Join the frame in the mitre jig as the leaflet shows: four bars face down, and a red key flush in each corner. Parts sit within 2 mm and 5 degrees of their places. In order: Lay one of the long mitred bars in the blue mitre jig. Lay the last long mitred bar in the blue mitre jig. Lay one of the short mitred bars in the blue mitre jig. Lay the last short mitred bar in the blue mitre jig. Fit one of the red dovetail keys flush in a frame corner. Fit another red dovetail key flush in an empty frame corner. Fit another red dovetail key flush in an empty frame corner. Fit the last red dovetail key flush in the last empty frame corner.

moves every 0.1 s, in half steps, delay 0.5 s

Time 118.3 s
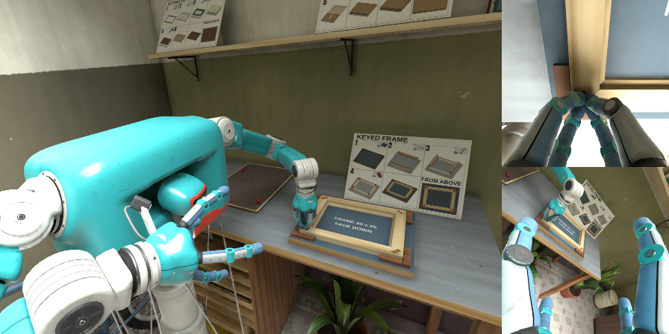C523 R484566339565524573576492435126t500427623i572500623m500572623r428500623e395592271 L536640444500600499597501526000t500506625i508500625m500493625r491500625e516590513

hold
hold
hold
hold
hold
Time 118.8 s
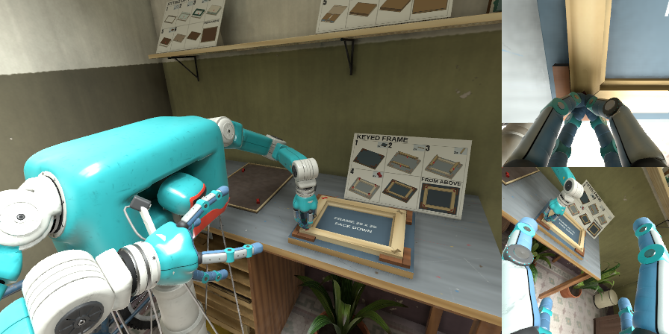C523 R484566339565524573576492435126t500427623i572500623m500572623r428500623e395592271 L537641444500600499597500526000t500505624i506500624m500494624r493500624e516590513

hold
L498484500
L499464504t500491494i485500490m500514491r513500491
L508446522500494500500t500504498i500500496m500499497r499500497
L515440546498488498500t500514499i514500498m500485499r486500499
L523442578498480487500t500518500i518500499m500481500r483500500
L528448602499470477500t500516501
L527454610500466471500e417422575
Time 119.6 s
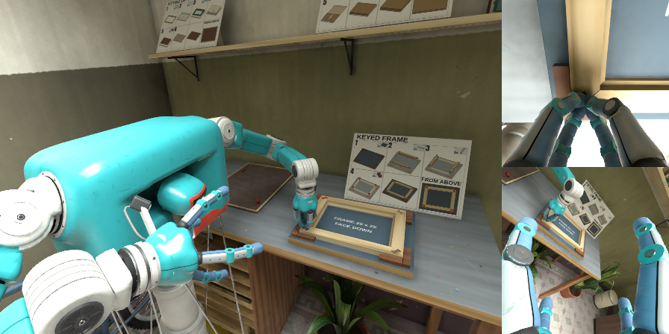C523 R484566339565524573576492435126t500427623i572500623m500572623r428500623e395592271 L536640444499600499597501526000t500505624i506500624m500494624r493500624e516590513

L525460609502464472500t500503500m500496500e408458559
L524468615504460470500i501500500e399496547
L520476622505454466500e390516537
L513484625508450463500
L507492626508446461500
